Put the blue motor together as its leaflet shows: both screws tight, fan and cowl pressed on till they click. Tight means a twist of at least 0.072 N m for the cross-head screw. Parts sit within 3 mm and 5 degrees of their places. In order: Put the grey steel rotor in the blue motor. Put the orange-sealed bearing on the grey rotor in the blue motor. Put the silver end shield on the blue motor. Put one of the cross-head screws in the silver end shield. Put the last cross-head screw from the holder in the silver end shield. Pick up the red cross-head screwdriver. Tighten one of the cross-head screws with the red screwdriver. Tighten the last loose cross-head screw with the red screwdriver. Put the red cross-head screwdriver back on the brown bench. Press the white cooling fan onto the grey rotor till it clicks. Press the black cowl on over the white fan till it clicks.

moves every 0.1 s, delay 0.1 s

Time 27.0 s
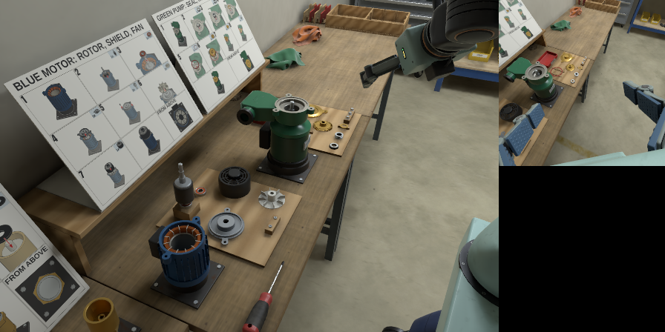C538 R574582428507564576596476512138e630507318

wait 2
R498501500
R495503500499499501500
R491505500498499502500e500498509
R488506500497499502500e500497514
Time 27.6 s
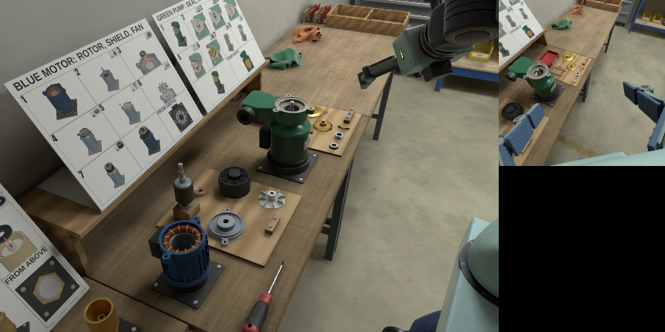C538 R572583428505565576597477513138e629506319

R485508500496498502500e499496517
R482510499496498503500e497495518
R479512499495498504500e495494520
R477513498495498503500e493494522
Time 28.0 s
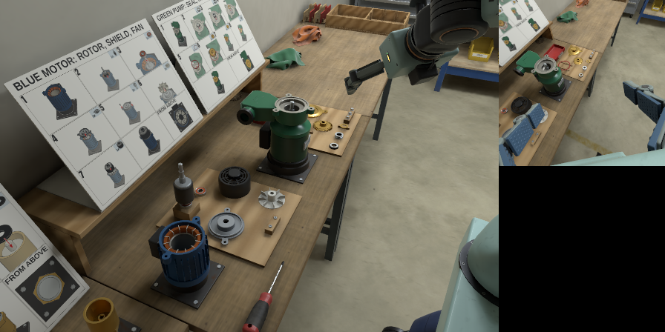C538 R565587428501569572597482516138e629505326

R474514497494498503500e491494523
R472515495494498503500e488495523
R471515494494498503500e485494523
R470515493495497502500e483494522
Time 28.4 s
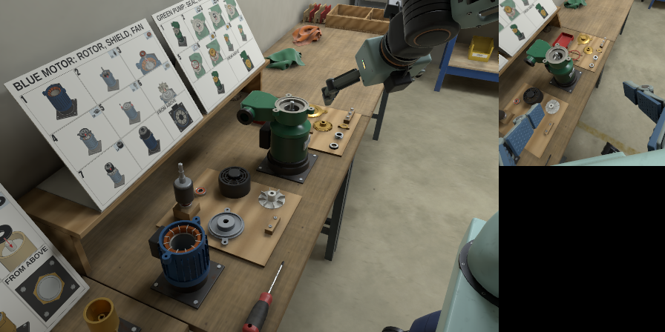C538 R552593426496576565597488520138e622501338

R469516492495498502500e480495520
R469515491495498502500e477496517
R469514490496498501500e475496514
R469513489497499501500e473497511
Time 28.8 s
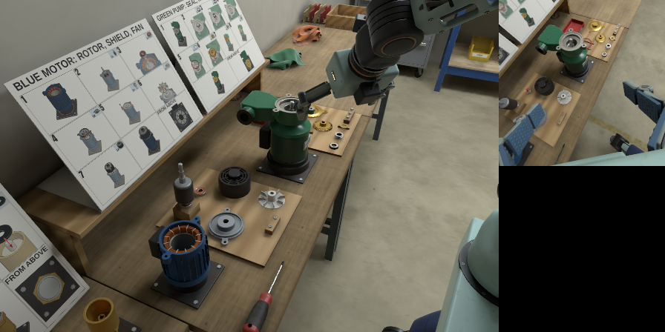C538 R541599422493580560597491523138e614500345

R469511488498499501500e473498507
R470509488499498501500e473498503
R471507487e474498499
R471505487501499502500e474500495
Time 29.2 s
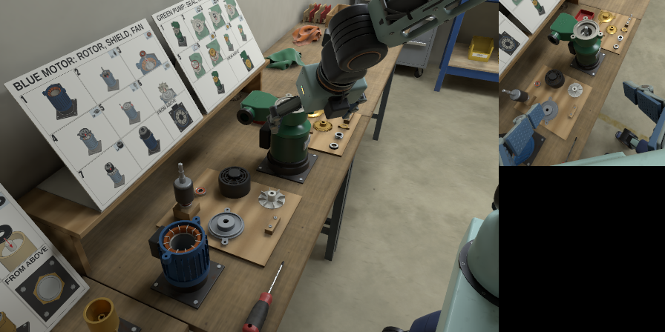C538 R526604417491581558597493525138e599498347

R472503487502499502500e477500491
R473500486502498502500
R474498486502498502500
R476497487503499502500e483502485
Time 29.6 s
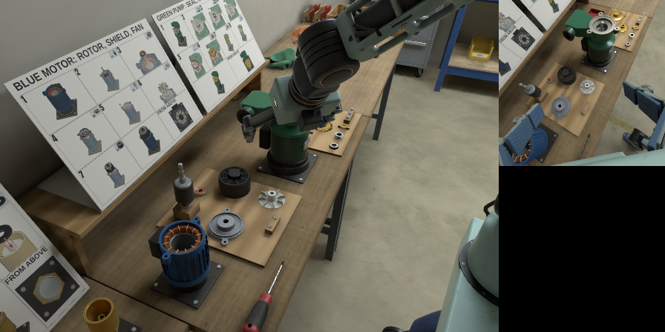C538 R515605411489579560596494526138e591498344

R476496487503499503500e485502483
R477494486503498503500e489502483
R482493489503498503500e492502485
R483493489503498503500e494502486
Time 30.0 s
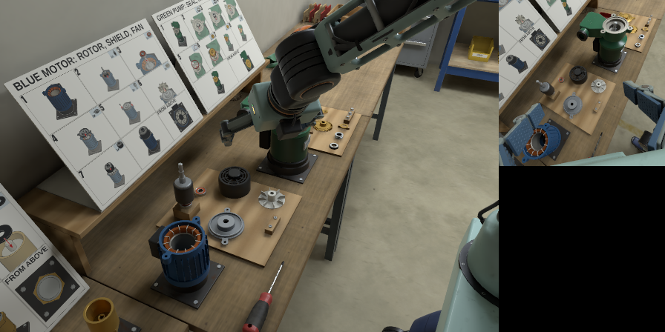C538 R505603406485576564596496527138e584499337

R485493490502499503500e495502488
R487494491502499503500e496501489
R491496493502499502500e498501492
R494497495e499501494
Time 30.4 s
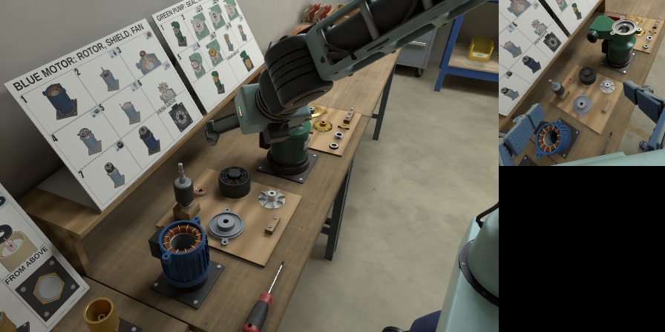C538 R499600401480572566596499529138e581500331

R497498498501500501500
hold
hold
R500500500
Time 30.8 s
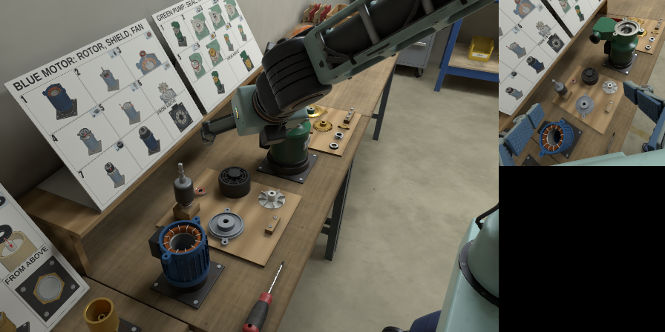C538 R498599401480572567596500529138e581500330

hold
R499501501500500500460
R492506506500499500460
R483513512500499500460
R473521519500499500460
R467527524501498500460
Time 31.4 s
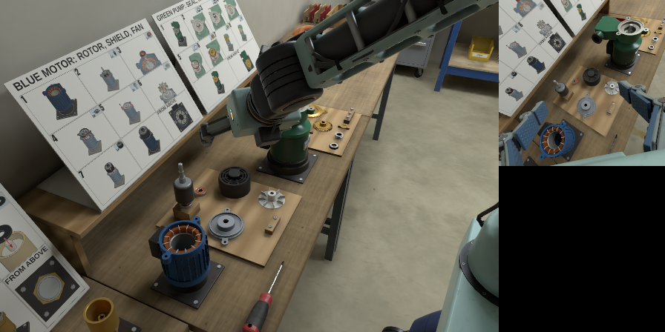C538 R493603404479572567595500530113e569505323

R464529526501497500460
R463529526500496501460
R463530527500496501469
R463531527501496501500
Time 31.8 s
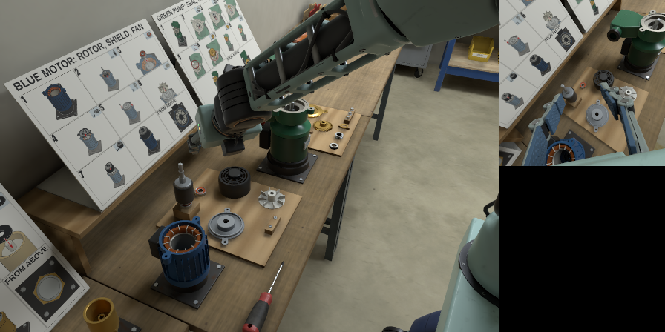C538 R480615414478571566595499533062e551513324

R464531526501497501500
R465530525500497501500
R472525520500497501500
R480518514
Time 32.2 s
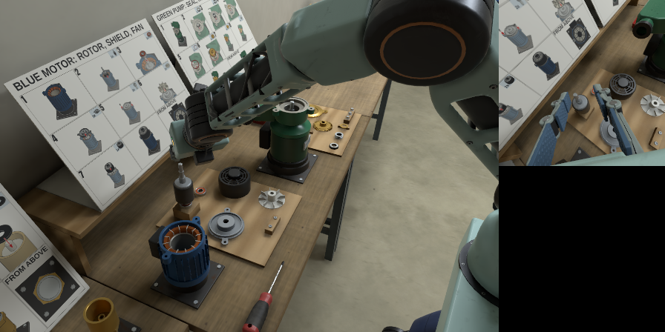C538 R464628426475571566593499536046e534526332

R489508506
hold
hold
R500500500
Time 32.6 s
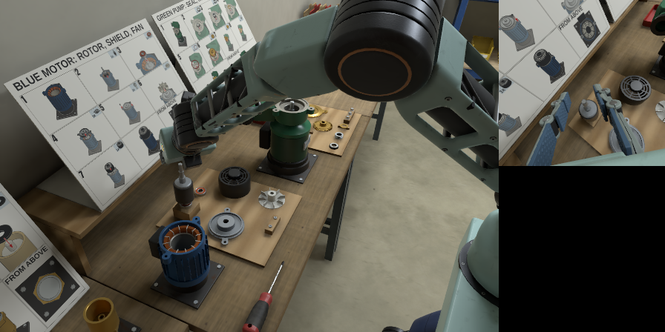C538 R459633430474571566593500537046e529531336

R500502500
R500510500
R499519499
R499524499
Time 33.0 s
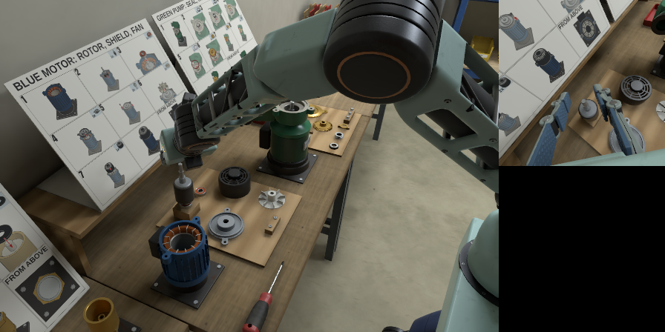C538 R459635430473571566593500538046e528532336

R500523499
R501514500
hold
hold
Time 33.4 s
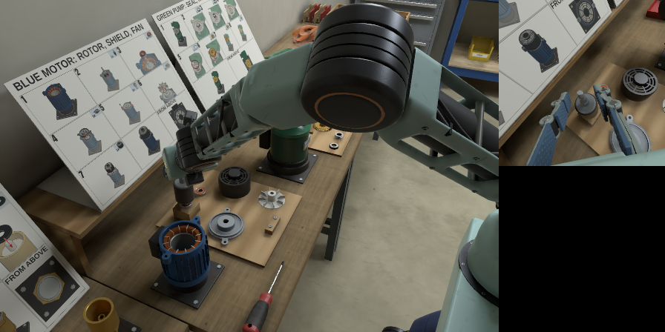C538 R459644429473570566593500538046e523539334

R500499499500500500460
R500500499500500500460
R500500500500500500460
R500500500500500500463
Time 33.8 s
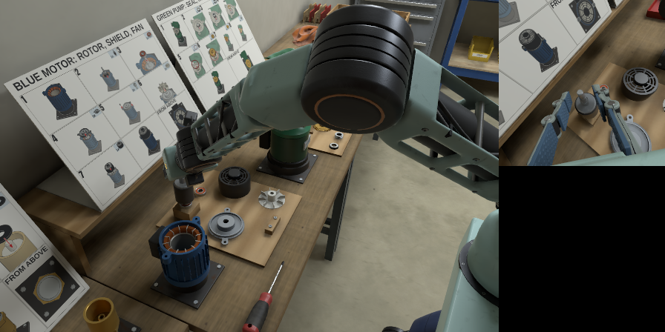C538 R459644429473570566593500538037e523539333

hold
hold
hold
hold
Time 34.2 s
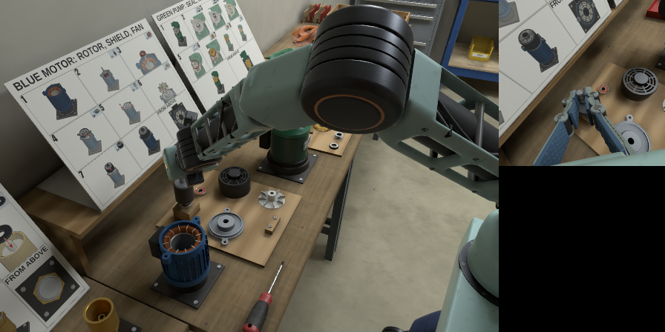C538 R459644429473570566593500538011e523539333

R499498500
R499490500
R500479500
R501469498e514481499
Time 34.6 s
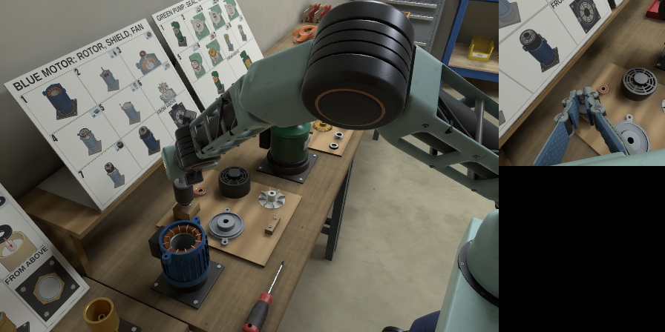C538 R458641429474571566593499538011e525536335

R502465493
R503465479
R505466466
R506468456
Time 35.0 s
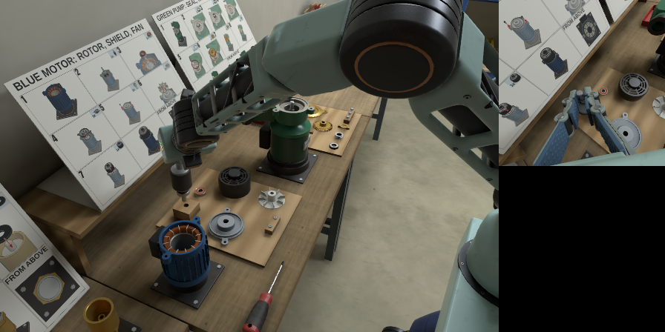C538 R460629423473571565593500538011e531529333

R507470453501501500500
R507472451
R507474450500501501500
R507476449500501501500
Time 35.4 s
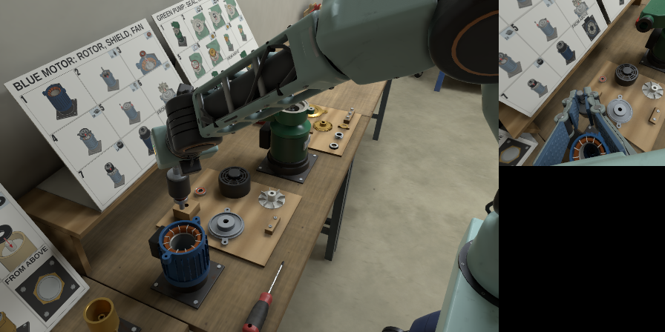C538 R462616403474571566593500537011e543520322

R507479450
R506488457501501500500
R505497468e508500483
R503511483500501500500e498507485
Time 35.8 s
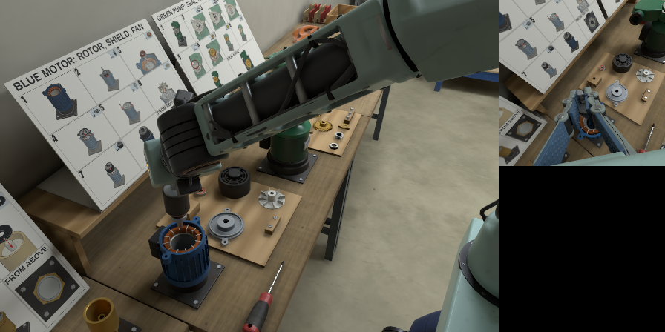C538 R465610382474570566593500536011e554515312

R501521494
R500526500
R500522499
R501512499
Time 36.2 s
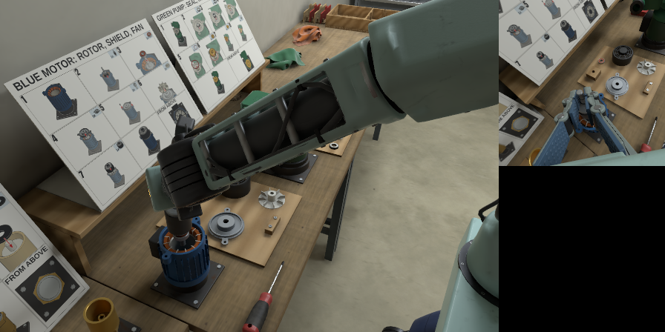C538 R465620381475570566593500535011e551519309

R501502499
hold
hold
hold
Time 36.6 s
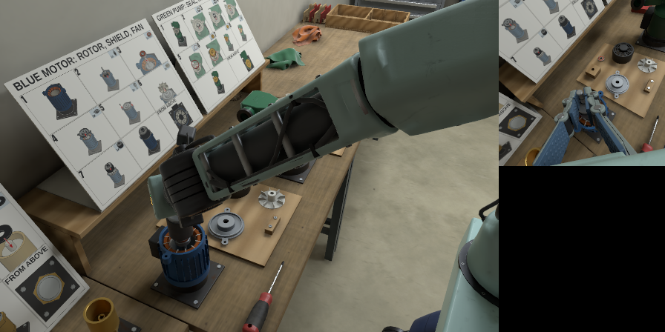C538 R465622380475571566593500536011e549521308

hold
R500505500
R500513501
R501513500
R501508499
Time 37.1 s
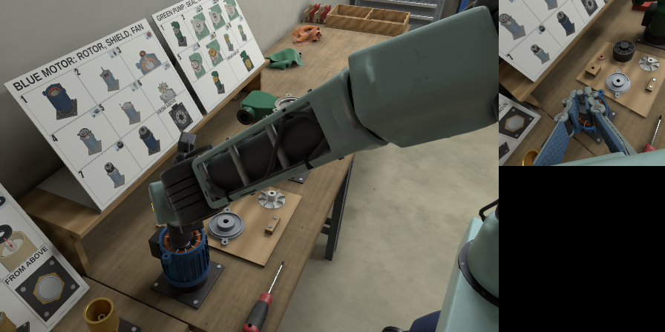C538 R465627381475570566594500535011e546523306

R501505499
R501505500
R501506499
R501506499
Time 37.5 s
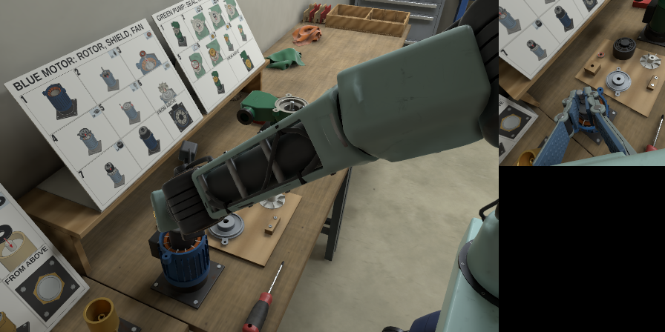C538 R465630381475570566594500535011e545525305

hold
R501499499
hold
hold
R500506499
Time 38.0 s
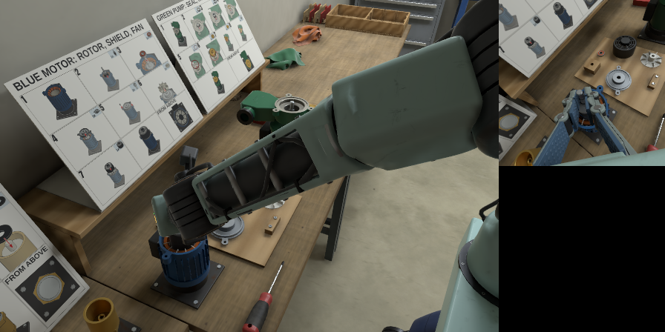C538 R465631381475571566593500536011e544526305

R500513499
R501517499
R501515499
R501511500
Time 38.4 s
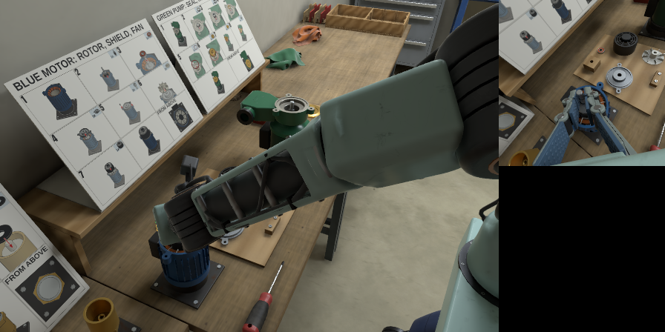C538 R465638381475570566593500535011e540531302

R501508500
R501506499
R501506499
R500503499
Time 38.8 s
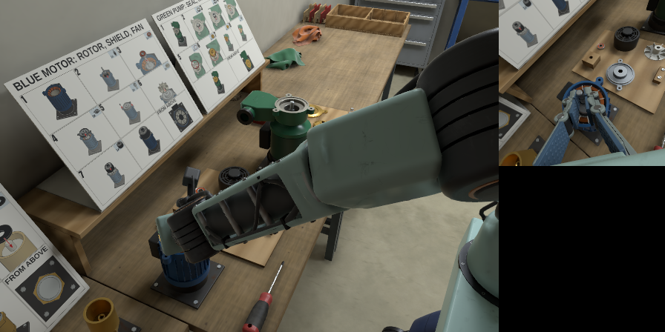C538 R465642381475570566593500536011e539533302

hold
R500502500
hold
R500504500500500500517
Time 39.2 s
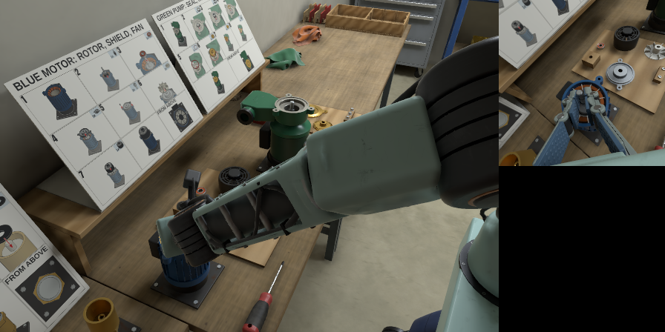C538 R466642381475570567594500535011e539534301

hold
hold
hold
hold
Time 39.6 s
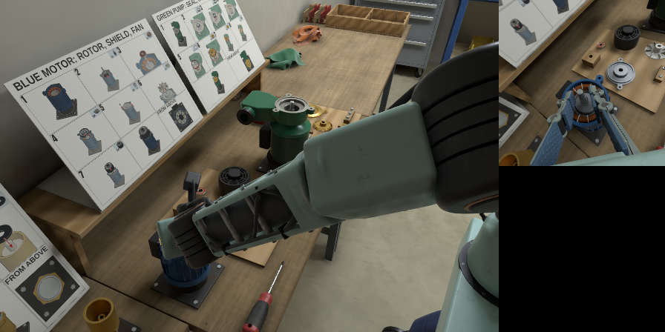C538 R465643381475570567594500535028e538534301

hold
R500488504500501500518
R500477509500503500500
R500479522500505500500
R500490536500507500500
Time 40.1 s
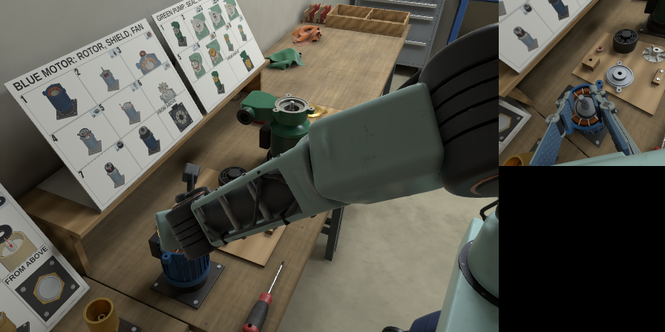C538 R465638382476570567594500534037e540531303

R499503547500510500500e479510523
R499513553500512500500e471519525
R500521553500513500500e468525529
R500525553500514500500e468530532
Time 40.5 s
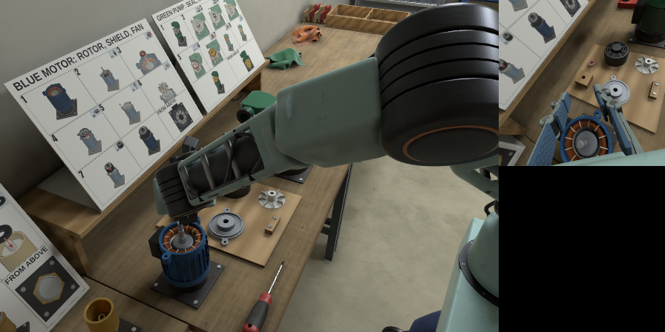C538 R465638401486570570598500520046e531534314

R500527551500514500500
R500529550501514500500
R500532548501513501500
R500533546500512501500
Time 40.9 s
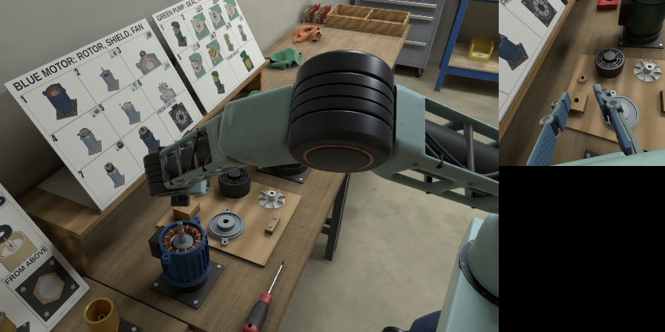C538 R465650424502570571600499498046e518549329

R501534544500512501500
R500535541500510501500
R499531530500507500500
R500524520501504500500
